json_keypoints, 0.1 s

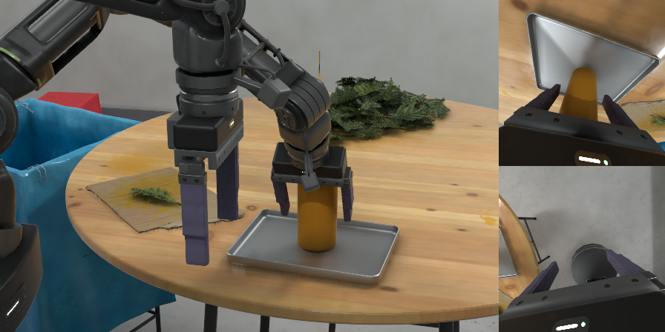R 460 47 993, 0 0 -100, 0 -100 0, 110. L 500 504 825, 1 50 -87, -100 1 0, 96. Camera 719 -776 1402, -24 90 -36, 97 25 -2
{"right": {"points": [460.0, 47.7, 1113.0, 459.9, 112.4, 992.9, 459.8, -17.6, 993.2]}, "left": {"points": [499.6, 444.0, 928.9, 442.1, 504.4, 824.7, 558.6, 503.0, 824.7]}}

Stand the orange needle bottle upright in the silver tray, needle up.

{"right": {"points": [460.1, 47.6, 1112.9, 460.1, 112.5, 992.8, 460.0, -17.5, 993.0]}, "left": {"points": [499.6, 433.5, 932.0, 442.1, 493.9, 827.9, 558.6, 492.5, 827.9]}}
